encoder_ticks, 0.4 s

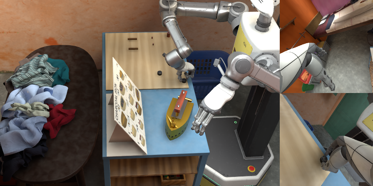R joints 81 37 -83 124 117 -90 -105, 376 -76 32, 0 0 -100, -90 -43 0, 15, tips 15 28 133, 17 73 134, 7 47 79, -11 44 70. L joints 55 117 -25 109 91 -91 57, 460 603 467, 0 0 -100, -77 -64 0, 104, tips 9 10 133, 25 -112 135, 7 -113 135, -11 -113 131. Torso joints 630. Base. Camera 797 1433 1446, -8 -70 -71, -100 8 3
2966,2468,1100,3461,3376,1025,855,15,15,28,133,17,73,134,7,47,79,-11,44,70,2670,3377,1764,3286,3087,1010,2692,104,9,10,133,25,-112,135,7,-113,135,-11,-113,131,630,0,0,2048

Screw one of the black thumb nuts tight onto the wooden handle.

2959,2468,1095,3463,3361,1032,855,21,14,24,134,16,76,135,7,47,80,-11,44,71,2670,3377,1763,3286,3088,1011,2692,104,9,10,133,25,-112,135,7,-113,135,-11,-113,131,630,0,0,2048
